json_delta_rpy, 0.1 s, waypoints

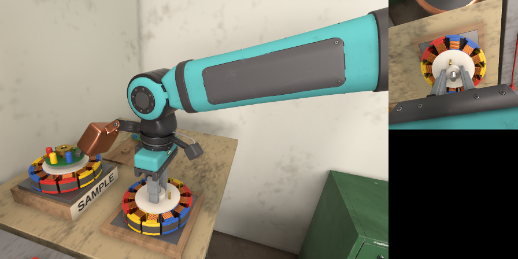R 487 66 68, 0 0 -100, -30 96 0, 31. Base. Camera 215 364 408, 49 -77 -42, -83 -56 6

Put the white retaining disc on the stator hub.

{"arm": {"position": {"x": -0.2, "y": -0.1, "z": -3.1}, "rotation": {"roll": 0.0, "pitch": -0.1, "yaw": 0.0}, "grip": 0.00}, "base": {"forward": 0.1, "left": -0.1, "turn_left": 0.0}}
